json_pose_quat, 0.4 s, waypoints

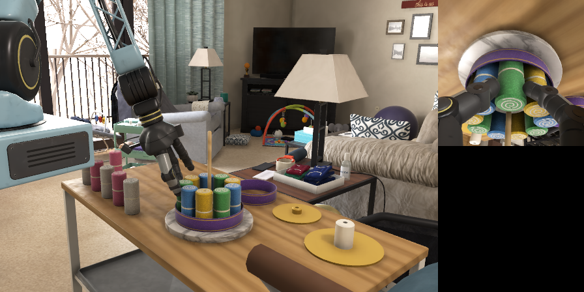R 493 -6 112, 22 -27 -94, 77 63 0, 30, tips 0 -27 175, 30 119 162, 0 26 177, -30 115 166. Camera -226 -736 473, 75 61 -24, 64 -77 1
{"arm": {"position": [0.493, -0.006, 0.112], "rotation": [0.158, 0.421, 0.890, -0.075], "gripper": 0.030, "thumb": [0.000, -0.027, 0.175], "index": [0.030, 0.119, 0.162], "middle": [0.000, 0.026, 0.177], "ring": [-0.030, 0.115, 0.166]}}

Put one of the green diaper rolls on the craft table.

{"arm": {"position": [0.493, -0.006, 0.114], "gripper": 0.014, "thumb": [0.000, -0.019, 0.174], "index": [0.030, 0.106, 0.170], "middle": [0.000, 0.014, 0.175], "ring": [-0.030, 0.109, 0.169]}}
